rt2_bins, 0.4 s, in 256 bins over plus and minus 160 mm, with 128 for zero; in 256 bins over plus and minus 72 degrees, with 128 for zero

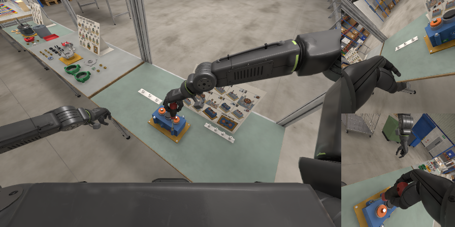R 419 -12 1145, 0 -2 -100, 18 98 -2, 26, tips 12 21 104, 20 60 105, 5 58 105, -8 33 50, -18 33 46. L 421 324 1042, 0 0 -100, -99 17 0, 10, tips 13 -24 105, 13 -56 106, 5 -37 62, -9 -34 55, -18 -33 50. Base. Head 0 56. Camera 124 1 1551, 56 0 -83, 0 -100 0

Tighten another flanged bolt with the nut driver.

0 127 128 128 128 128 61 221 128 128 128 128 128 128 128 128 128 128 128 127 128 128 127 128 128 128 128 128 128 225 128 128 128 128 128 128 128 128 128 128 128 128 128 128 128 128 128 128 128 128
